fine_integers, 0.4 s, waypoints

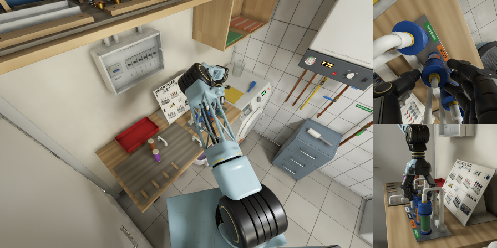R 878 -206 151, -1 0 -100, -100 -3 1, 65, tips 0 -43 176, 30 34 177, 0 45 179, -30 33 177. Camera 14 189 1046, 61 -12 -78, -19 -98 0
87810,-20632,15076,22457,-21896,-52,6525,0,-4338,17566,3034,3374,17680,0,4517,17861,-3034,3346,17668

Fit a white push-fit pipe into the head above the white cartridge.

87836,-20618,15354,22453,-21902,-51,6705,0,-4624,17561,3034,4353,17824,0,4412,17798,-3034,4319,17813
